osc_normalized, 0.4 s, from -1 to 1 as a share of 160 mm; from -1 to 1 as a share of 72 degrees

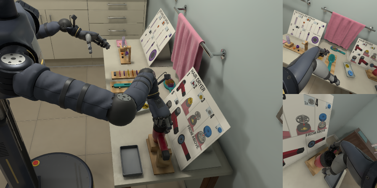R 569 -236 156, 1 0 -100, 32 -95 0, 71, tips 15 3 125, 24 90 126, 7 90 126, -10 40 66, -22 39 60. L 399 302 252, 34 -74 -58, -91 -42 0, 96, tips 15 12 123, 21 -106 124, 4 -106 125, -13 -107 122, -28 -104 102. Base. Camera 229 -886 909, 27 73 -63, 95 -30 6

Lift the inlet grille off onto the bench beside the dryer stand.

[-0.004, 0.002, -0.006, 0.000, 0.001, -0.579, -0.48, 0.000, 0.000, 0.000, 0.000, 0.000, 0.000, 0.000, 0.000, 0.000, 0.000, 0.000, 0.000, 0.000, 0.000, 0.000, 0.000, 0.000, 0.000, 0.000, 0.000, 0.000, -1.00, 0.000, 0.000, 0.000, 0.000, 0.000, 0.000, 0.000, 0.000, 0.000, 0.000, 0.000, 0.000, 0.000, 0.000, 0.000, 0.000, 0.000, 0.000]
